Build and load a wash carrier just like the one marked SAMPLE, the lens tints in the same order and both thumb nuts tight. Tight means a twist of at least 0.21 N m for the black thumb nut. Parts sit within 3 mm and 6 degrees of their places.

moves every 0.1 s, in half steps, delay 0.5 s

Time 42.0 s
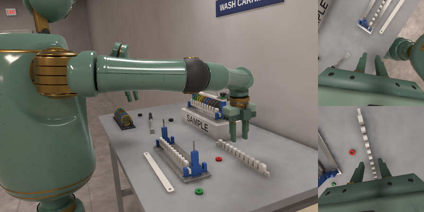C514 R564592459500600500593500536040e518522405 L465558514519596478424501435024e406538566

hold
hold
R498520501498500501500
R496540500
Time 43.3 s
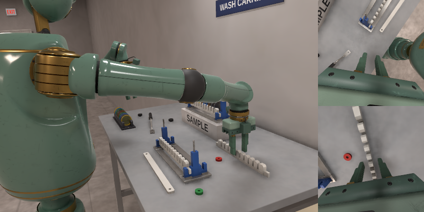C514 R563606459499600499593502537040e516529410 L464557516520596478425500434024e402537568

hold
hold
R500496500
R500478500500500500496
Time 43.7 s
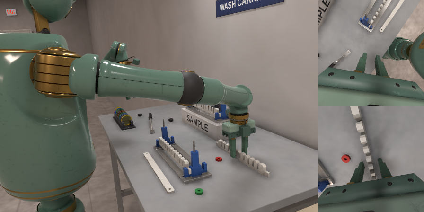C514 R563608459499600499593501537040e515531411 L464557516520595478425500434024e402537568

R497458499
R497450499
R497454499
R500470500
hold
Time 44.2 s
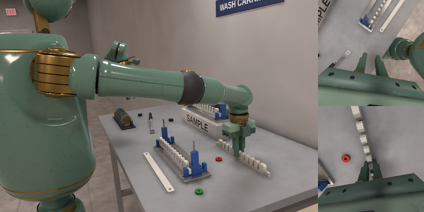C514 R563607459499600499593501537012e515531411 L464557516520595478425500434024e402537568

hold
hold
R481488503
R458476505
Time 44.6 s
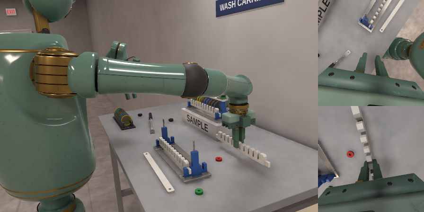C514 R563599459499600499593501537012e517525408 L464557516520595478425500434024e402537568

R435464508
R418456510
R403448512500502500500
R397444513
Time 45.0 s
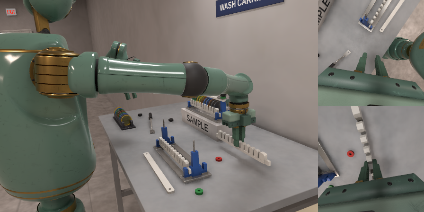C514 R563598459499600499593501537012e517525408 L464557516519595478425500434024e402537568

R395442514
R395444514
R400448514e500468500
R410452511
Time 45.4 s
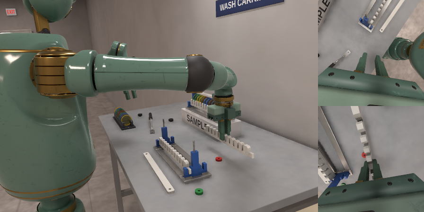C514 R549590461500600499593500536012e519520399 L464557516520595478425500434024e402537568

R430460508
R451472504
R472486503
hold
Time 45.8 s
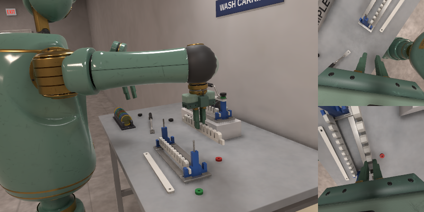C514 R527578464501600499593500536012e520514393 L464557516519595478425500434024e402537568

hold
hold
R498516501
R499540503498500501500
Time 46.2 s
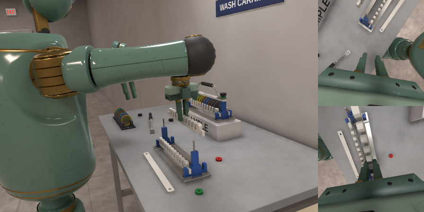C514 R514571466501600499593500536012e520509394 L464557516519595478425500434024e402537567

R500560500496500500500
R502572499495500498500
R501574497494500496500
R499566498
R499550498497500499500
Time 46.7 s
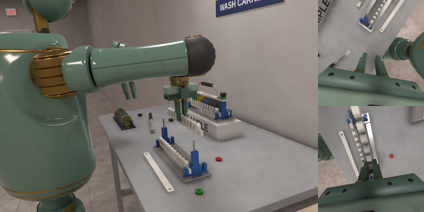C514 R514572466500600499593500536012e520510395 L464557516520595478425500434024e402537567

R499534498
R499520503499500498500
R496512506
R496510506504500500500
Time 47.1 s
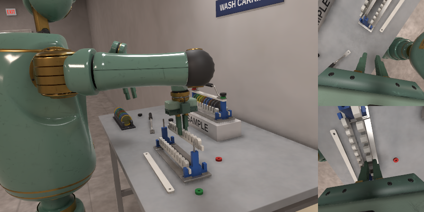C514 R514587466501600495593501536012e519518398 L464557516520596478425500434024e402537567

R498512501508500503500
R500514500508500503500
R500514500
R499512498503500501500
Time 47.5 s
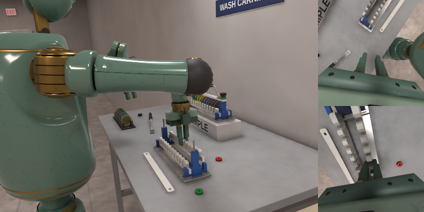C514 R514596466501600493593501536012e519523400 L464557516520596478425500434024e402537567

R501512497
R501508497
hold
hold
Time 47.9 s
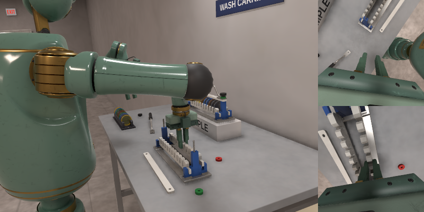C514 R513599467500600497593501536012e518525398 L464557516520596478425500434024e402537567

hold
R500502500500500500514 L493506521501492502489
R500498500 L486512547504482503500
R499476498 L475518575504472504500
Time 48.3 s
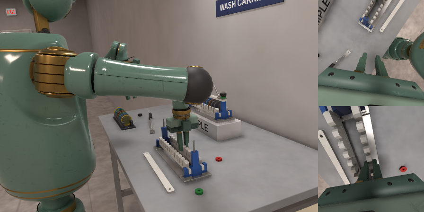C514 R513601466500600499593501536012e518527397 L464557516520595478425500434024e402537567

R498450496 L466524597505466506500
R496428484505504502500 L462530613506460508500e416490510
R494418465508510503500 L461532615507458510500e420490506
R493420432512514505500 L459532616507458510500e429484502
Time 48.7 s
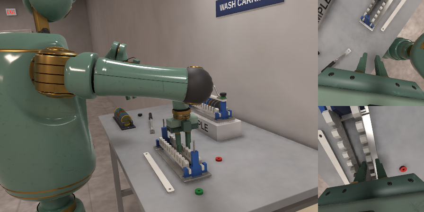C514 R514602466499600499593501536026e518527397 L463558519520596479428500431013e400537568

R491426404514516506500 L460530618505458511500e433484500
R489436387516518505500 L458530619505456511500
R487448384515518504500 L459530616505456511500
R490454380515520504500 L459532616504458512500
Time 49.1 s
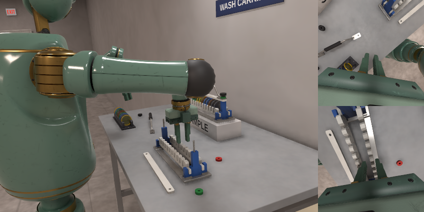C514 R513590464499600501594500534026e519522394 L456563541519597488448499415013e384535571

R490458380515518504500 L459532616503458510500
R489460383515518504500 L459530616503456510500
R491464391515516504500 L459530616501456511500
R493472414513512503500 L461530611501458511500
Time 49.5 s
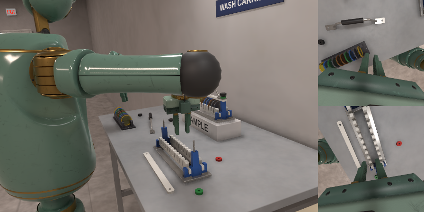C514 R512575444497599513598500522026e517516369 L447570566514599496478499403013e370532571

R495482440507508501500 L464528603501464511500
R498490470503506501500 L473522580500472509500
L482516554500480504500
R499500498 L492508529501488502500
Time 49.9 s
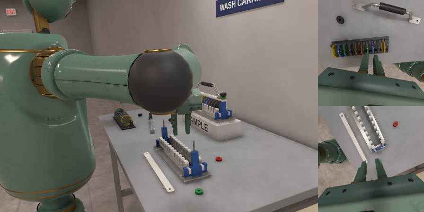C514 R510566419498597525600500508026e499514338 L438577591507600500509499400013e365529570

R499500498
hold
hold
hold
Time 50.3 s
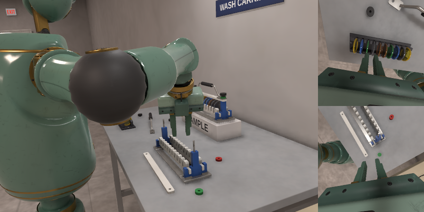C514 R509563409499595530600500503026e484512325 L431582610500600499533499406013e370531571

hold
hold
L502500499
hold
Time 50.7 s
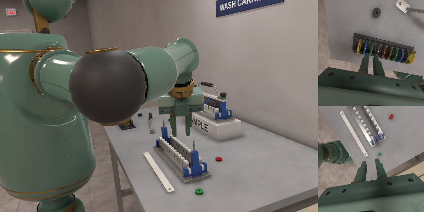C514 R509563408499596529600500503026e484512325 L430583612500600500536500407013e371532571

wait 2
L499518498
L496536497
L496548497502502499500
L497548499
L499544498
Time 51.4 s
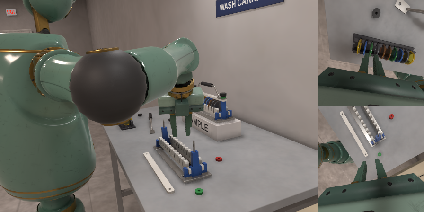C514 R509563409499596529600500503026e484512325 L430583613500600500536500407013e371532571

L500536500
L500522500
hold
hold
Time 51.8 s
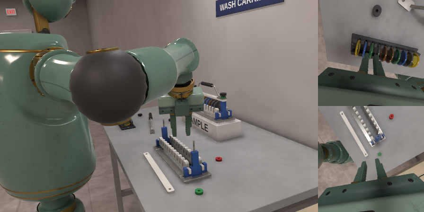C514 R509563409499596529600500503026e484512325 L430589612500600500536500407013e371534570

L499498498500500500486
hold
hold
hold
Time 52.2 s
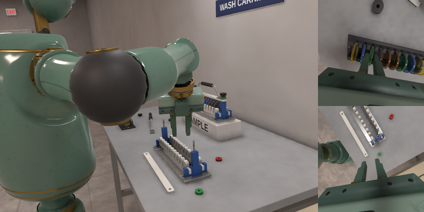C514 R509563409499596529600500503026e484512325 L430597612500600500535500406013e371537569

L500496500
L500480500
L500460500
L500444500
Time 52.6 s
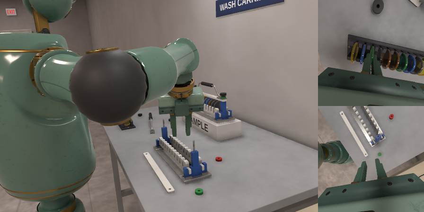C514 R509563409499596529600500503026e484512325 L430597612500600501535500406004e371537569

L499436498
L500444500
L500458500
L500478500
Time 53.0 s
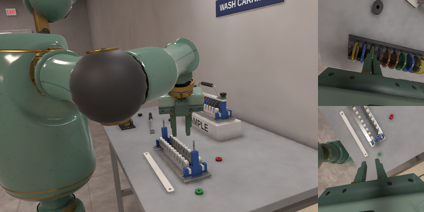C514 R509563409499596529600500503026e484512325 L430594612501600501535500406004e371537570

hold
hold
L505482488
L515464472
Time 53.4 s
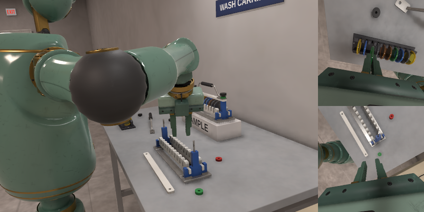C514 R509563408499596529600500503026e484512325 L430582612501600501535500406004e370532571

L532462442
L547470414
L557476398
L560478392
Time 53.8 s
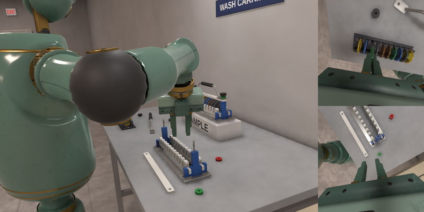C514 R509563409499596529600500503026e484512325 L430581612500600500535500406004e370531571

L561478389497500499500
L560478388
L562480387e563508500
L563480388e572506498
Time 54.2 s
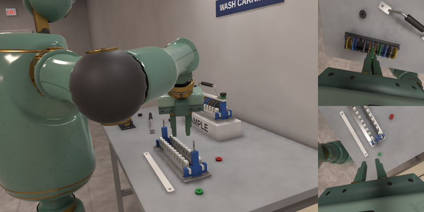C514 R509563409499596529600500503026e484512325 L437574601501600501535501406004e371529572

L563480388e580500494
L561478389e584492490
L560478388e589488485
L561478389e594486478
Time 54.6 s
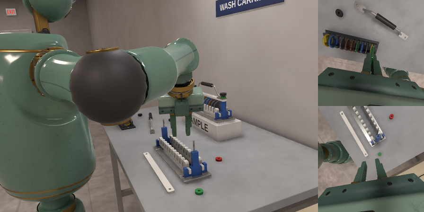C514 R509563409499596529600500503026e484512325 L451569575501600501535500407004e379529572

L561480389e597484470
L561480389e598480463
L561478389e596480455
L561478389e595478444
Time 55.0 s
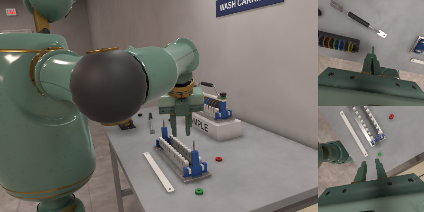C514 R509563409499596529600500503026e484512325 L465565551500600500536500407004e395529571

L561478389e591478437
L559480390e584480431
L557484398e575484427
L551492410e563492429
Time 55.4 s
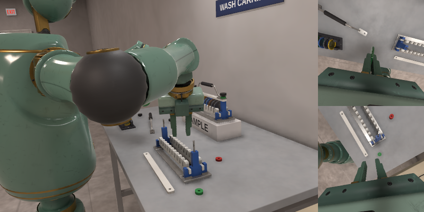C514 R509563409499596529600500503026e484513325 L478561528500600500535500406004e416525565

L540524427
L530560447
L520590468
L509602482e495588476
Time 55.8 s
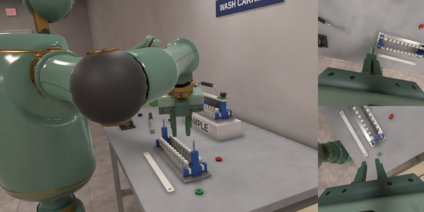C514 R509563408499596529600500503026e484513325 L491556505499600500535500406004e436520552

L503586492
L501562497499502498500
L501534502
hold
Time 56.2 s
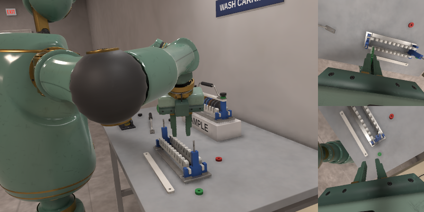C514 R509563408499596529600500503026e484512325 L499564490499600500535500406004e447523538

hold
hold
hold
hold
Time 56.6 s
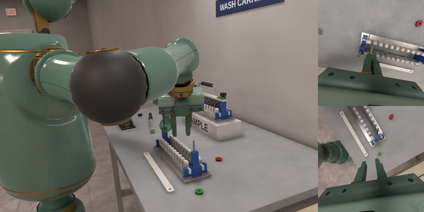C514 R509563408499596529600500503026e484512325 L500580489500600500535500406004e446537534

L497514499
L497528499500498500500
L498534501
L500530500
L500530500
L499528498
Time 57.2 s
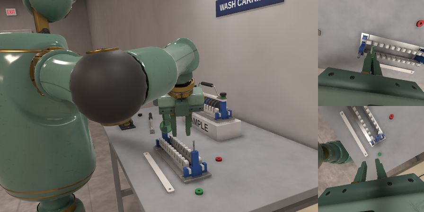C514 R509563408499596529600500503026e484512325 L500581489500600500535500406004e445538534

L497526499
L498522501e492524493
L500514500e493518495
hold
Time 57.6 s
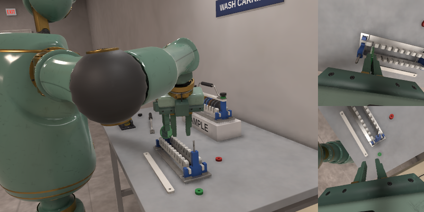C514 R509563408499596529600500503026e484512325 L500587489500600500535500407004e444542533

hold
hold
L497502499500500500515
L497502499500500500510
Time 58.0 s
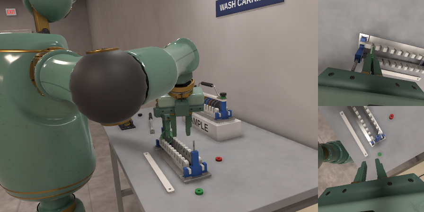C514 R509563408499596529600500503026e484513325 L500593489500600500535500406004e442547532

hold
L500500500
L500488500
L500466500
L498442501
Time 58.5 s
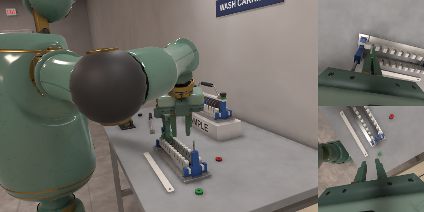C514 R509563408499596529600500503026e484512325 L500594489500600500535500406008e442547532

L499422503
L495406509
L488396517e508424530
L478410533e493436539
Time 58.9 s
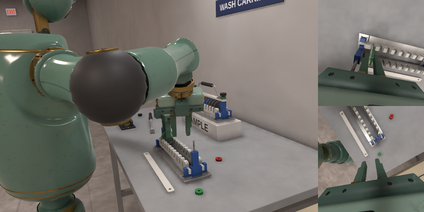C514 R509563408499596529600500503026e484513325 L500593489500600500535500406014e442547532

L469444551e475460548
L459478571e456486560
L448502588e436508570
L440516599e422518572
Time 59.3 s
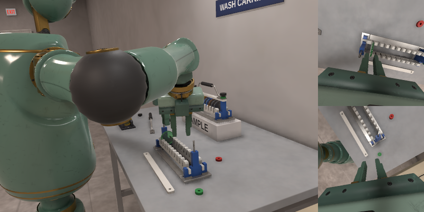C514 R509563408499596529600500503026e484513325 L500578490501600500535500406014e445536536

L436520605e413522568
L436522605
L434522606
L436522605
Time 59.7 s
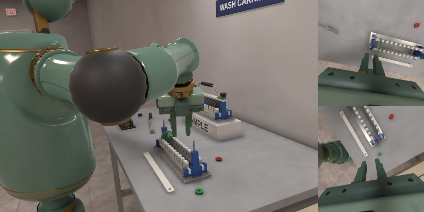C514 R509563408499596530600500503026e484512325 L494565500501600500535499406014e440527546

L436522605e401518535
L434522606e402518528
L436520605e408510521
L438520604e410506516
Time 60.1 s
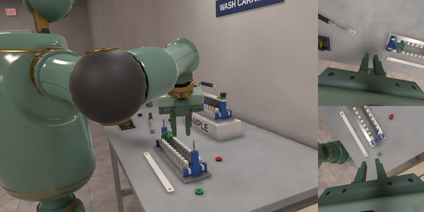C514 R509563408499596530600501503026e484512325 L481568521501600499535499406014e422531560

L436520605e413500510
L435522604e422496505
L438520604e428492502
L441520601e437490500
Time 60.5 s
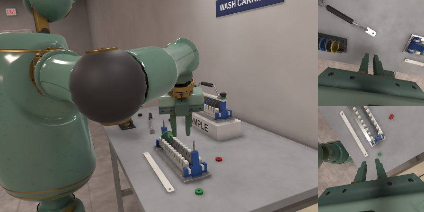C514 R509563408499596529600501503026e484512325 L467573544501600499535499406014e401535569

L442518595e447490497
L449514581
L462510559
L478506536
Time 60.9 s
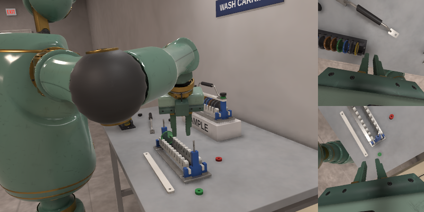C514 R509563409499596530600500503026e484512325 L453577566501600499535499406014e382535571

L492502515
hold
hold
hold
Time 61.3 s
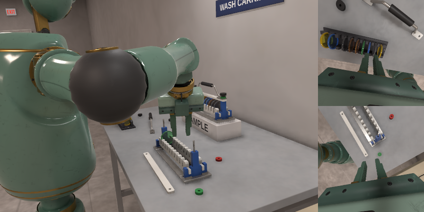C514 R509563409499596529600500503026e484512325 L441581586501600499535499406014e370533571

hold
L500520500500498500500
L499542498
L499552498
L499552498502500499500
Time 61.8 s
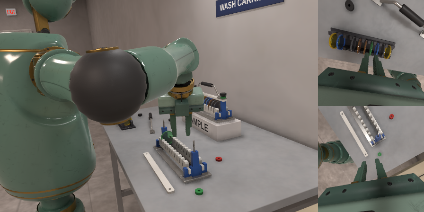C514 R509563409499596529600500503026e484512325 L438582591501600500535500406014e369532570

L499548498
L500538500
L500520500
hold
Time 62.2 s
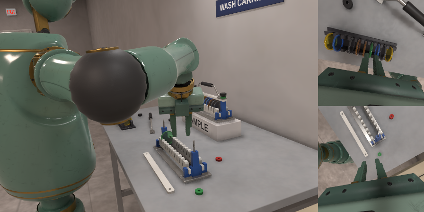C514 R509563408499596529600500503026e484512325 L438586591501600500536500407014e369534570

hold
L499500498500500500486
L500500500
hold
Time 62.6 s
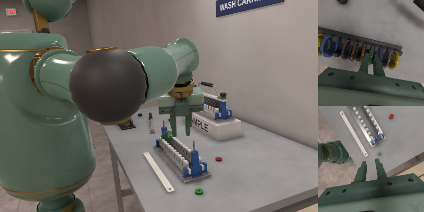C514 R509563409499596529600500503026e484512325 L438597591501600501536500407014e369538569

hold
L499496498
L499480498
L500462500
L502444499
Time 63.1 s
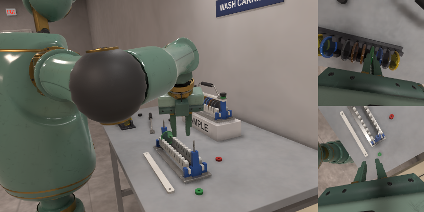C514 R509563409499596529600500503026e484512325 L438597591501600501536500407004e369538569

L500436500
L498444501
L498458501
L500476500
L500492500
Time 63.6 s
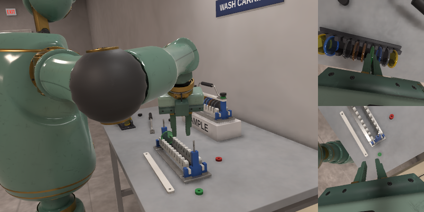C514 R509563409499596529600500503026e484512325 L438593591501600501536500407004e369536569

hold
hold
L507482488
L517464471
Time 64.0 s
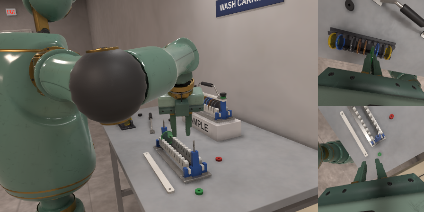C514 R509563408499596529600500503026e484512325 L438582591501600501536500407004e368532570

L533464441
L550472413
L560478396
L564482390
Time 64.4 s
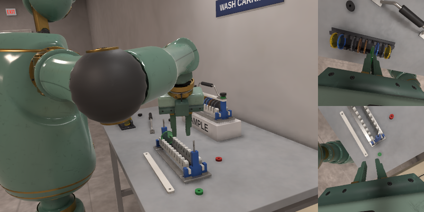C514 R509563409499596529600500503026e484512325 L438581591501600500536500407004e368531571

L565482388
L563482388e588508492
L563482388e594506487
L566482389
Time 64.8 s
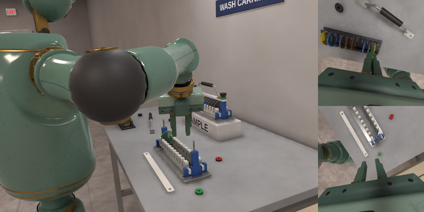C514 R509563408499596529600500503026e484512325 L447574576501600501536501407004e374531571

L566482389
L565482388
L563482388e599488457
L563482388e600490446
